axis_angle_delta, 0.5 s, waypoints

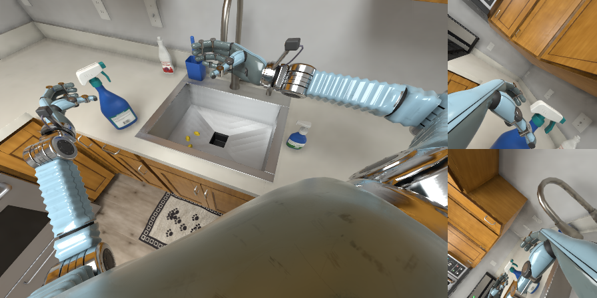R 485 -160 1252, 0 100 0, 100 0 0, 108, tips 16 22 126, 25 155 128, 7 155 128, -11 156 123, -28 154 104. L 672 223 1138, 60 -77 -21, -79 -61 -5, 85, tips 16 -37 128, 25 -138 128, 6 -138 127, -11 -137 122, -28 -139 106. Camera 81 -29 1482, 48 -22 -85, -42 -91 0

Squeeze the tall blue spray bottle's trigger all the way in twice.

right position: 0.0 0.1 0.0; rotation: 0.05 0.98 0.20 0.1; thumb: 0.0 0.0 -0.1; index: 0.0 0.0 -0.1; middle: 0.0 0.0 -0.1; ring: 0.0 0.0 0.0; little: 0.0 0.2 -0.2
left position: 4.3 -3.8 -1.2; rotation: -0.12 -0.04 -0.99 0.7; gripper: 7.2; thumb: 0.0 -0.8 0.0; index: 0.0 0.3 0.0; middle: 0.0 0.4 0.0; ring: 0.0 0.1 0.0; little: 0.0 0.1 0.0
